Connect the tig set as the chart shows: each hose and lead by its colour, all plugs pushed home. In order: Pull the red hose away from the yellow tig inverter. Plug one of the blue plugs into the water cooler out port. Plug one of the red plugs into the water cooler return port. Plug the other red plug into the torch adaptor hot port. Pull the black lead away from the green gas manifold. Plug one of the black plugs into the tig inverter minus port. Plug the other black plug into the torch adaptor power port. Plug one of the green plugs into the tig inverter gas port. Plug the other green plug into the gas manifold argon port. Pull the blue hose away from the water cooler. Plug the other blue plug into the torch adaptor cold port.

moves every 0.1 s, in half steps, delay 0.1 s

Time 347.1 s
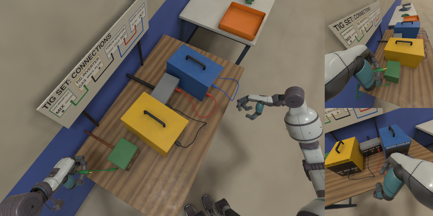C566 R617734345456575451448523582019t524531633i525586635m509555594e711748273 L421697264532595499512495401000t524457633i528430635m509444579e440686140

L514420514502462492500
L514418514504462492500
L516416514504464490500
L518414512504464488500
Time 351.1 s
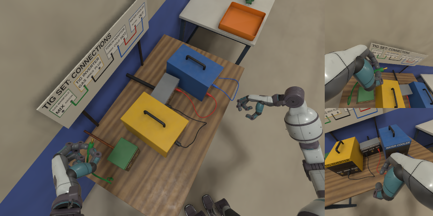C566 R617734345456575451448523582019t524531633i525586635m509555594e711748273 L445644279536564568591491460000t525457633i528430635m509444579e439674137

hold
hold
Lt505479489
hold
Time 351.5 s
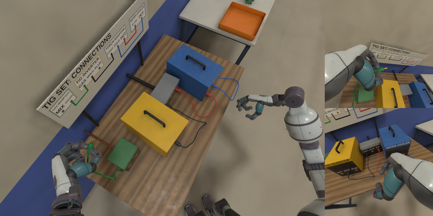C566 R617734345456575451448523582019t524531633i525586635m509555594e711748273 L445644279536564568591491460000t525457633i528430635m509444579e439674137

hold
hold
hold
hold
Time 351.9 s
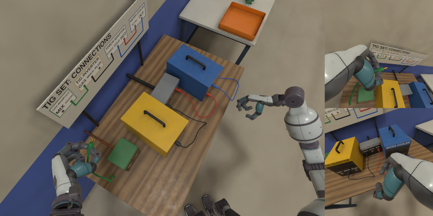C566 R617734345456575451448523582019t524531633i525586635m509555594e711748273 L445644279536564568591491460000t525456633i528430635m509444579e439674137

hold
hold
hold
hold
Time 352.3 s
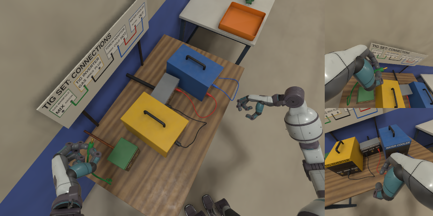C566 R617734345456575451448523582019t524531633i525586635m509555594e711748273 L445644279536564568591491460000t525456633i528430635m509444579e439674137

hold
hold
hold
hold
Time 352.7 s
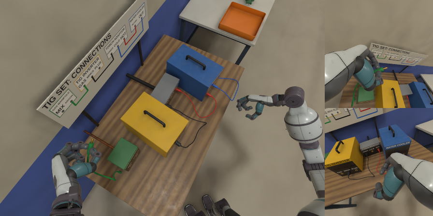C566 R617734345456575451448523582019t524531633i525586635m509555594e711748273 L445644279536564568591491460000t525456633i528430635m509444579e439674137

hold
hold
hold
hold
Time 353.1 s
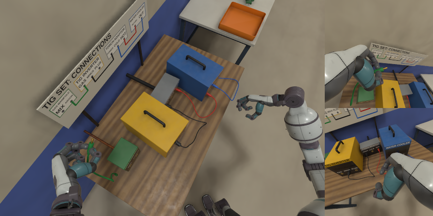C566 R617734345456575451448523582019t524531633i525586635m509555594e711748273 L445644279536564568591491460000t525456633i528430635m509444579e439674137

hold
hold
hold
hold
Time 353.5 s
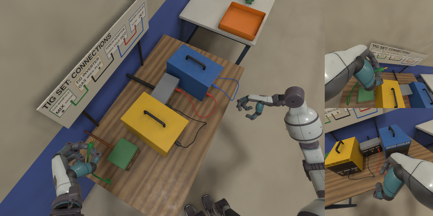C566 R617734345456575451448523582019t524531633i525586635m509555594e711748273 L445644279536564568591491460000t525456633i528430635m509444579e439674137

hold
hold
hold
hold
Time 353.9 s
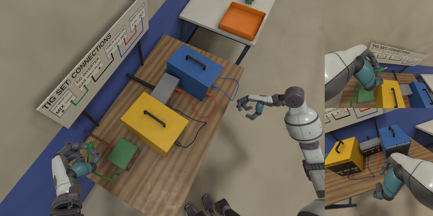C566 R617734345456575451448523582019t524531633i525586635m509555594e711748273 L445644279536564568591491460000t525456633i528430635m509444579e439674137

hold
hold
hold
hold
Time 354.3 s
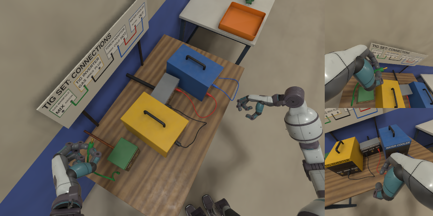C566 R617734345456575451448523582019t524531633i525586635m509555594e711748273 L445644279536564568591491460000t525456633i528430635m509444579e439674137

hold
B500497502
B499493505
B499490508
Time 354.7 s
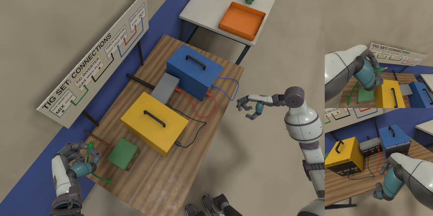C566 R617734345457576451447523582019t524531633i525586635m509555594e712748273 L445644279536564568591491460000t525456633i528430635m509444579e440674137

B499487510
B499485512
B499482514
B498479516
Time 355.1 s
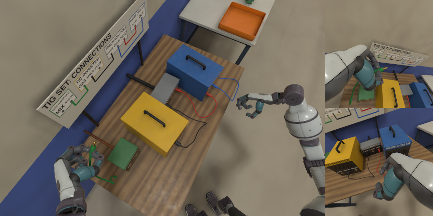C566 R617734348458575450445523580019t524531633i525586635m509555594e714748278 L448644277534564569592491463000t525456633i528430635m509444579e446674135

B498476518
B498474520
B498472522
B498470524
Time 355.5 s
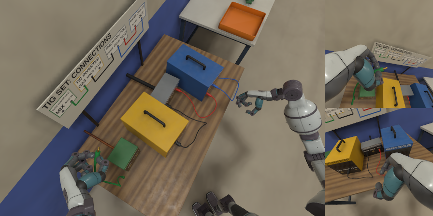C566 R618734352461576448441523577019t524531633i525586635m509555594e718748287 L452644272531564571594491468000t525456633i528430635m509444579e458674130

B498467525
Lt505482491i502516490m500500499 B498466526
Lt505486494i502513493m500500498 B498464528
Lt504490496i500509495 B498463529
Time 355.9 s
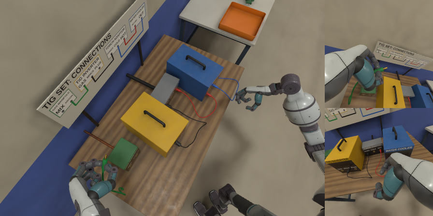C566 R619734358465576445436523573019t524531633i525586635m509555594e723748301 L459644266525564573596491475000t526456633i529430635m509444579e475674125

Lt502491496 B497461530
Lt502490496m500500501 B497461530
B497460531
Lt502489495i501510495 B498459531
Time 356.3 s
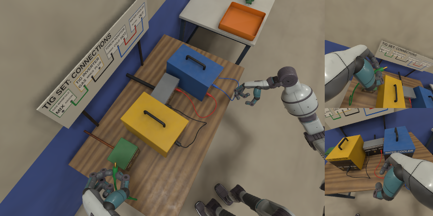C566 R619734365470575442429523567019t524531633i525586635m509555594e728748317 L468644260519564575598491483000t527457633i528429636m509444577e496674121

Lt503486493i502512493 B498459532
Lt503484492i503514492 B498459532
Lt503482491i503515491 B497459532
Lt503481490i503518489 B497460531
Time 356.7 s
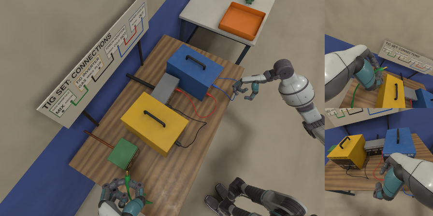C566 R618734373475575439423523560019t524531633i525586635m509555594e732748336 L478644254512564576599491492000t527456633i528429636m509444578e519674118

Lt503480490i502519488 B497461530
Lt503482491i503516490 B498461530
Lt503486494i503513493m500500499 B498462529
Li501514492 B498463528
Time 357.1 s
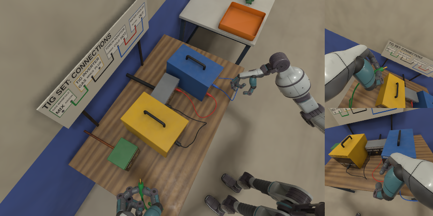C566 R618734380481575437418523553019t524531633i525586635m509555594e734748353 L489643249505564577600491501000t526456633i529429636m509444578e542674118

Lt503485492i498516490m500501500 B497465527
Lt503489494i499511493m499500500 B498467526
Lt502491495i498510494m500500501 B498469524
B498471522
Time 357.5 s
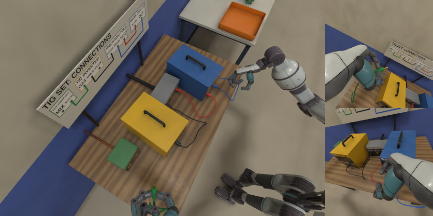C566 R616734387486575436414523546019t524531633i525586635m509555594e734748369 L498643246499564577599491509000t526456634i531429636m509444577e561674119

Li500509495 B498473521
Lt503489495i502510495 B498476519
Lt502487494i502512494 B498478517
Lt503484493i503514493 B498481515
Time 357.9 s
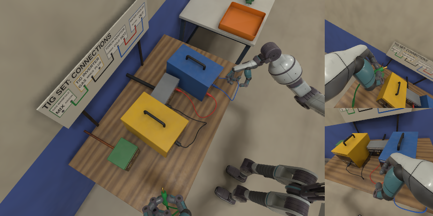C566 R614734392490575435412523541019t524531633i525586635m509555594e733748382 L505644244494564577598491515000t527457633i527429635m509444578e577674121

Lt502483491i503515491 B499484513
Lt503481490i504517489 B499487510
Lt503480489i503519488 B499489508
B499492506
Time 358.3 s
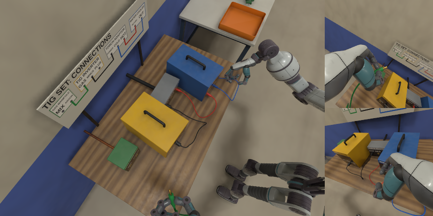C566 R613734395492575435410523537019t524531633i525586635m509555594e732748389 L510643243491564577598491519000t526456633i527429636m509444578e586674123

B500495504
hold
hold
hold
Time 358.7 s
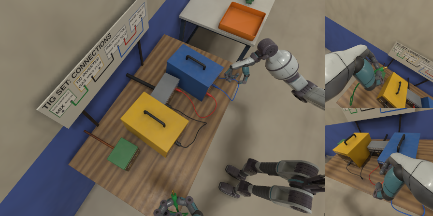C566 R613734396493575435410523536019t524531633i525586635m509555594e732748392 L512643243490564576597491521000t527456633i528429636m509444578e589674123

hold
hold
hold
hold
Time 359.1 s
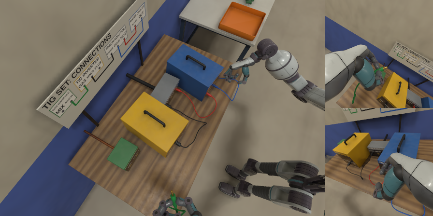C566 R613734396493575435410523536019t524531633i525586635m509555594e732748392 L511644242490564576597491520000t527456633i528429636m509444578e589674123

hold
hold
hold
hold
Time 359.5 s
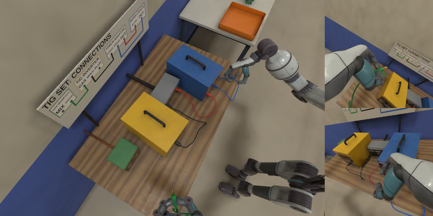C566 R613734396493575435410523536019t524531633i525586635m509555594e732748392 L511644242490564576597491520000t527456633i528429636m509444578e589674123

hold
hold
hold
hold
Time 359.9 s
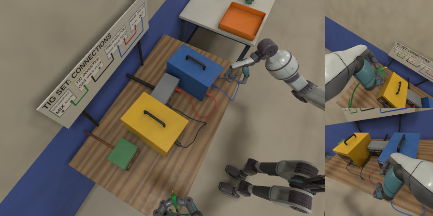C566 R613734396493575435410523536019t524531633i525586635m509555594e732748392 L511644242490564576597491520000t527456633i528429636m509444578e589674123

hold
hold
hold
hold
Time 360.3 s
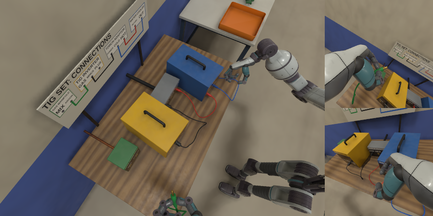C566 R613734396493575435410523536019t524531633i525586635m509555594e732748392 L511644242490564576597491520000t527456633i528429636m509444578e589674123

hold
hold
hold
hold
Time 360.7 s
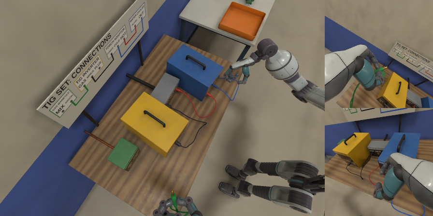C566 R613734396493575435410523536019t524531633i525586635m509555594e732748392 L511644242490564576597491520000t527456633i528429636m509444578e589674123

hold
hold
hold
hold
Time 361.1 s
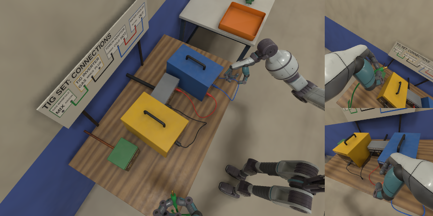C566 R613734396493575435410523536019t524531633i525586635m509555594e732748392 L511644242490564576597491520000t527456633i528429636m509444578e589674123

Lt502480490
hold
hold
hold
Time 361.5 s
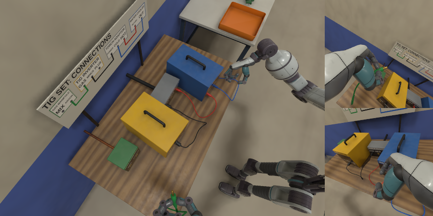C566 R613734396493575435410523536019t524531633i525586635m509555594e732748392 L511644242490564576597491520000t526456633i528429636m509444578e589674123

L500502502500498500500
L500504504
L502506506500496500500
L502508508500492500500
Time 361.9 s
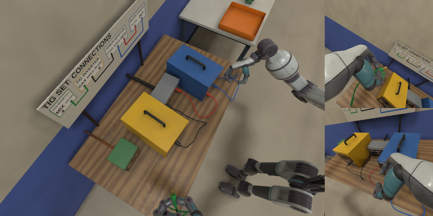C566 R613734396493575435410523536019t524531633i525586635m509555594e732748392 L511644243489564576597491521000t526456633i528429636m509444578e589674124

L502508512500490498500
L500508516500488498500
L500510522500484498500
L502510526500482498500
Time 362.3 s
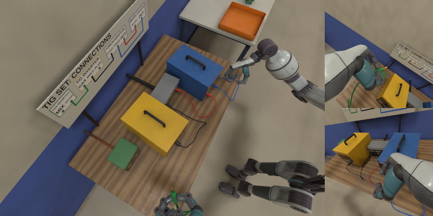C566 R613734396493576435410523536019t524531633i525586635m509555594e732748392 L511646245485564576596490528000t526456633i528429636m509444578e586676126

L504508530502480498500t502483491i503518489
L504506534500478498500t502481489i503519487
L504506538500476496500
L504506540500474496500i504519488
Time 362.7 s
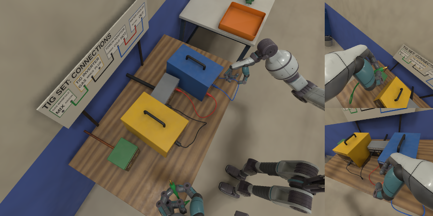C566 R613734396493576435410523536019t524531633i525586635m509555594e732748392 L511647250476563574591488539000t526456633i527429636m509444578e578681135

L504508542500472498500
L504506544500470498500
L504502544502472496500e449490574
L504500542502474496500e457472562
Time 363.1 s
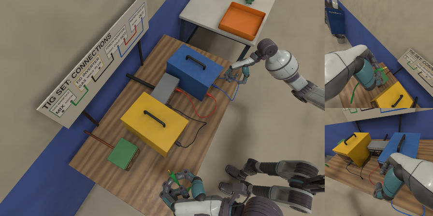C566 R613734396493576435410523536019t524531633i525586635m509555594e732748392 L512649258464563569582486556000t526456633i527429636m509444578e566684151

L504498536500476498500e464464552
L504502534500478498500e468462548
L504500532500480498500t502482491i504518489e476454536
L504498528500484498500t502486493i503515491e482446526
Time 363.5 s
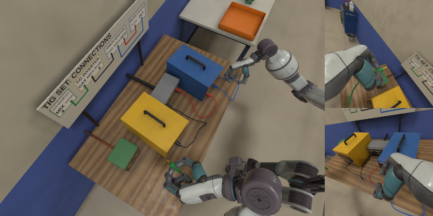C566 R613734396493575435410523536019t524531633i525586635m509555594e732748392 L512649267451563561568484571000t526456633i527429636m509444578e558678162

L502498522500486498500t502488494i503513492e490442514
L502502516500488498500t502486493i503515491e494446506
L502496512500492498500t502487494i503513492e498450502
L500500508500494498500t502485493i503515491e498462502
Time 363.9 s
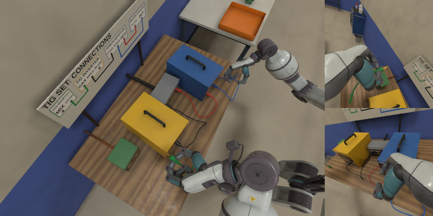C566 R613734396493575435410523536019t524531633i525586635m509555594e732748392 L512649272445563555560483578000t525456633i527429636m509444578e555666166

L500500506500496498500t502487494i503513492e498474502
Lt502488494i500513492e500484502
Lt501491496i497510494
L502500500
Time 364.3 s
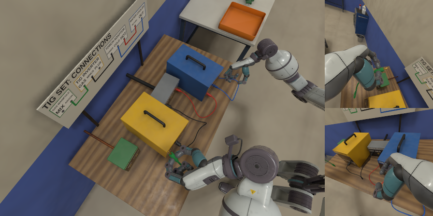C566 R613734396493575435410523536019t524531633i525586635m509555594e732748392 L512649273444563553557483581000t525456634i530430636m509444578e555661166

Lt502491496i500509495
hold
hold
L500522500500500498500
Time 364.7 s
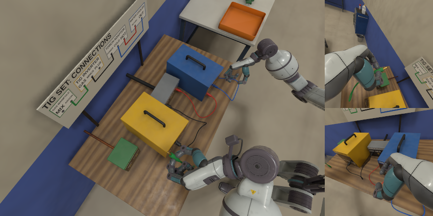C566 R613734396493575435410523536019t524531633i525586635m509555594e732748392 L512649273444563553557483580000t525457634i527429636m509444578e555660166

L500548500500500494500
L498574500500500492500e508526484
L498586500500500492500e510528480
L500598500500502490500e512534478
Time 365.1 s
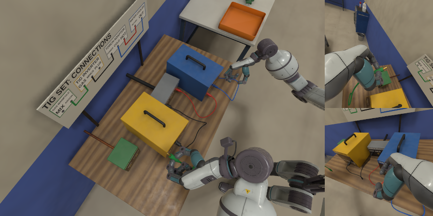C566 R613734396493575435410523536019t524531633i525586635m509555594e732748392 L512658273446565553556481580000t525457634i527429636m509444578e556664164

L500604500500502488500e512540478
L500606500500502488500t501490495i502510494e514538478
L500606500500502490500e514536480
L500606500500502490500t501489495i502511494e514536480
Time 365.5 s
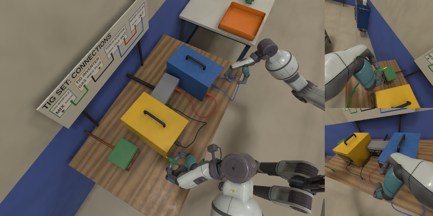C566 R613734396493575435410523536019t524531633i525586635m509555594e732748392 L512677273451568554556477580000t525457634i527429636m509444578e558672160

L500608500500502488500t502487494i503513492e514534482
L500606500500502488500t501489495i502511494e514532484
L500606500500504488500t502487494i503513492e514532486
L500608500500504488500t502485493i502515491e514534488
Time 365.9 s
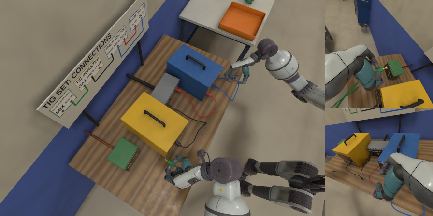C566 R613733396493576435410523536019t524531633i525586635m509555594e732748392 L513702274458572555555472579000t525456633i528429636m509444578e561679156

L500606500500502490500t503483491i503517489e512532490
L500606500500502490500t503481490i504518488e512530492
L500608500500502490500t503480490i504519488e510530494
L500606500500504490500
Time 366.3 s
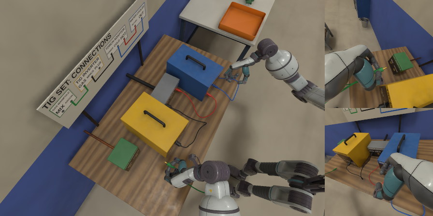C566 R613734396493575435410523536019t524531633i525586635m509555594e732748392 L513726274465576555554468578000t525456633i527429635m509444578e564686154

L500608500500504490500
L500606498500502490500
L500606498502502490500e508528502
L500604500502504490500e506526504
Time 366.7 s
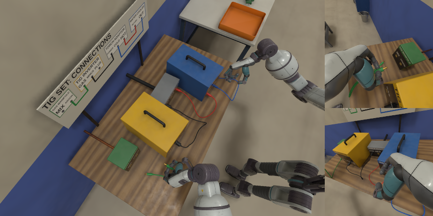C566 R613734396493575435410523536019t524531633i525586635m509555594e732748392 L513749274472578556553464577000t525456633i528429636m509444578e566694154

L500602500500504490500e506530506
L504590502500504490500e506530510
L508576504500502492500e504524512
L516562510498502492500
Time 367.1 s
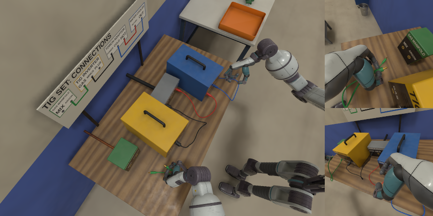C566 R613734396493576435410523536019t524531633i525586635m509555594e732748392 L514770274480580557552459575000t525456633i528429636m509444578e567700155

L524552516498504490500
L536542522498506488500
L542534526496506488500t502484492i503517490
L546526530496506488500t501488494i502513492m500500498
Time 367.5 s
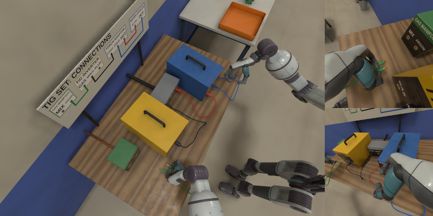C566 R613734396493575435410523536019t524531633i525586635m509555594e732748392 L519782277487581557551456574000t525456633i528429636m509444578e567704159

L546522530496506488500t501492496i502510494m500500499
L546520530496506488500e490512526
L544520528496506490500m500500501e490512526
L534516522498504492500e494510520
